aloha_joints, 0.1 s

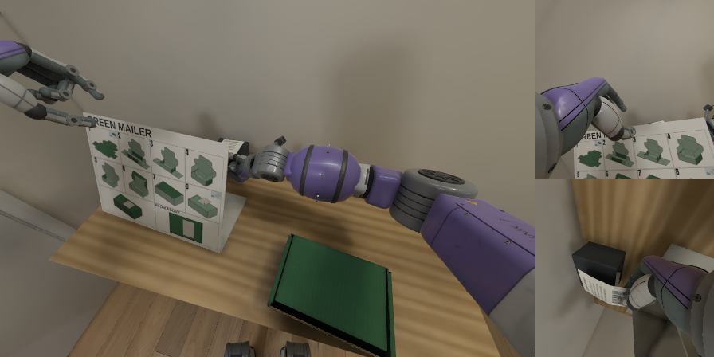R joints 87 20 -84 91 40 -36 -150, 583 133 912, 60 80 0, 0 0 -100, 0, tips 15 41 124, 17 50 125, 6 45 63, -10 42 56. L joints 78 111 -45 132 96 -22 34, 444 294 1160, 39 -42 -82, -90 1 -44, 22, tips 15 -21 124, 15 -72 125, 7 -44 75, -10 -40 66. Torso joints 431. Base. Head 0 50. Camera 163 0 1309, 64 0 -76, 0 -100 0
[1.368, 1.931, -0.780, 2.296, 1.680, -0.384, 0.598, 0.23, 0.015, -0.021, 0.124, 0.015, -0.072, 0.125, 0.007, -0.044, 0.075, -0.010, -0.040, 0.066, 1.524, 0.353, -1.474, 1.580, 0.690, -0.631, -2.619, 0.00, 0.015, 0.041, 0.124, 0.017, 0.050, 0.125, 0.006, 0.045, 0.063, -0.010, 0.042, 0.056, 0.431, 0.000, 0.000, 0.000, 0.001, 0.871]

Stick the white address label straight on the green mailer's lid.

[1.368, 1.931, -0.779, 2.296, 1.679, -0.385, 0.600, 0.23, 0.015, -0.021, 0.124, 0.015, -0.073, 0.125, 0.007, -0.044, 0.075, -0.010, -0.040, 0.067, 1.546, 0.409, -1.468, 1.654, 0.714, -0.653, -2.614, 0.00, 0.017, 0.055, 0.118, 0.020, 0.035, 0.118, 0.006, 0.044, 0.063, -0.010, 0.042, 0.056, 0.431, 0.000, 0.000, 0.000, 0.001, 0.871]
